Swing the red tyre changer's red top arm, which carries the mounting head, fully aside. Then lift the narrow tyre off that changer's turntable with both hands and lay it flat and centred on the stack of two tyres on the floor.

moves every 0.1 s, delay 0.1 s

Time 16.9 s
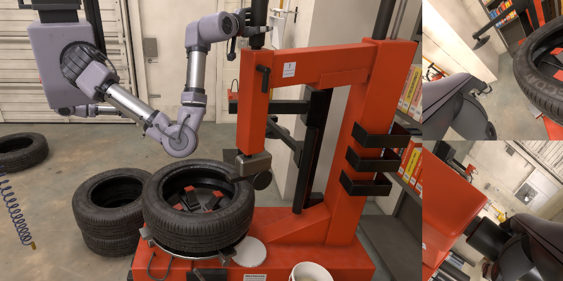C527 R545521488596499528472501596034t515528623i523577625m505576625r486587622l463588609e480589422 L413684620500600500410500456096t515512623i526395624m505394625r484394622l460398603e322619571

R534501448501512501500r500497500l502490500
R534500449501512501500l502489500
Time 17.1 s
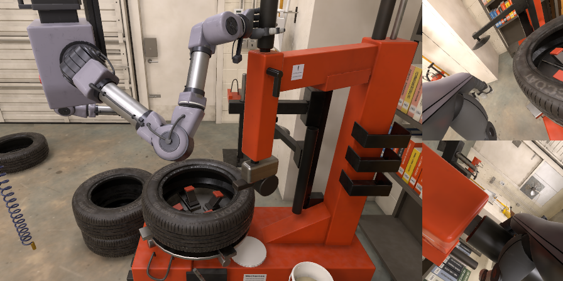C527 R552521477598500519481501598045t515518624i523577625m505577625r486579622l464583609e477584411 L413684620500600500410500456096t515512623i526395624m505394625r484394622l460398603e322619571

R535500450500512501500
R537500451501512501500i500501500l502491500
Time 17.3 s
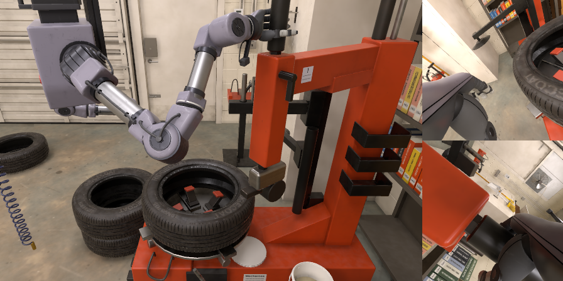C527 R559522467599500511489501599046t515516624i523577625m505577625r486578622l465580608e474580403 L413684620500600500410500456096t515512623i526395624m505394625r484394622l460398603e322619571

R538500452501512500500l501493500
R540500453501512500500
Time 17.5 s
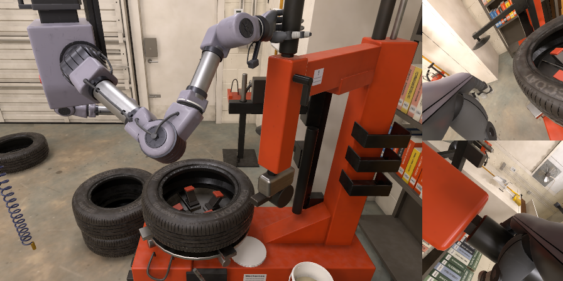C527 R566522457600500503497501600046t515516624i523577625m505577625r486578622l466577608e473577400 L413684620500600500410500456096t515512623i526395624m505394625r484394622l460398603e322619571

R542500455501512501500l501493501
R543500457501512501500t500498500i500502500m500503500r500502500
